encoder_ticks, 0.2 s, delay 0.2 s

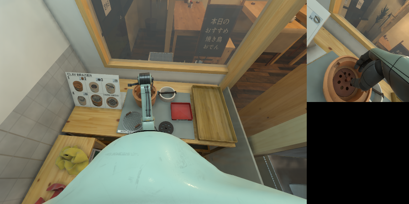R joints 1 20 103 -2 -86 3, 686 2 180, 0 -1 -100, 100 -7 0, 33, tips 20 30 149, 31 82 150, 9 82 150, -13 49 80. Torso joints 709. Camera 100 -7 876, 55 -6 -84, -10 -99 0
2058,2275,3223,2024,1068,2077,33,20,30,149,31,82,150,9,82,150,-13,49,80,709

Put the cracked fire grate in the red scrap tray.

2060,2271,3217,2028,1079,2076,32,20,31,149,31,81,150,8,81,150,-13,49,79,709
